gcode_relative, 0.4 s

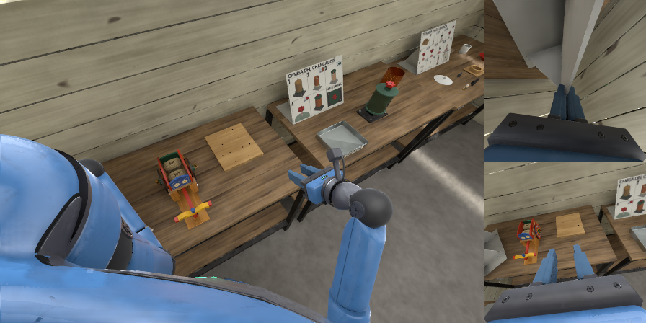R 462 -4 415, 53 63 -57, 77 -64 0, 33. L 182 687 283, -26 68 -69, -85 17 49, 7. Base. Head 21 55. Camera 97 27 941, 53 21 -82, 36 -93 0

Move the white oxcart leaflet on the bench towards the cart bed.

T2 G91 G1 X35.5 Y2.7 Z0.7 A0.2 B-0.3 C24.4 S1.2
